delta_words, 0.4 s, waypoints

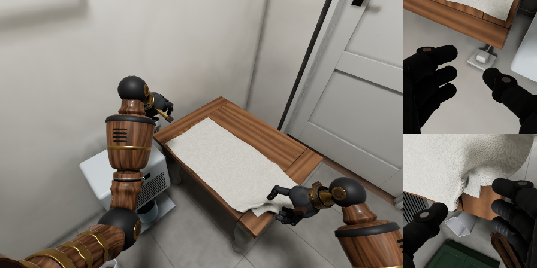R 258 660 304, -44 86 26, 58 49 -65, 45, tips 0 -32 145, 23 31 147, 0 30 147, -23 30 147. L -156 493 586, 10 82 56, -65 48 -59, 26, tips 0 23 145, 23 -21 146, 0 -21 146, -23 -21 146. Head 3 46. Camera 1193, 0 72 70, 100 0 0

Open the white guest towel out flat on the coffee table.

R left 71 down 9 away 12 tipnear 4 ccw 3 tipleft 3 close 1t500500500i500500500m500500500r500500500 L open 1t500501500i500500500m500499500r500500500
